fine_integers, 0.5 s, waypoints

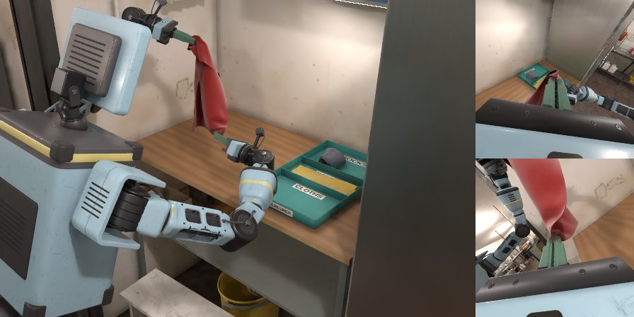R 599 -24 207, 2 99 14, 88 5 -48, 2. L 622 116 512, 47 -83 -31, -87 -49 0, 3. Base. Camera -533 -1129 969, 66 59 -47, 67 -74 0
59882,-2425,20741,-12919,-7429,-8947,192,62238,11616,51192,18621,-10862,13506,285,0,0,0

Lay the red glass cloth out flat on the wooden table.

60038,-9949,36076,-17051,-2795,-6469,38,61517,14688,43057,20143,-8791,15047,154,2,-9,1
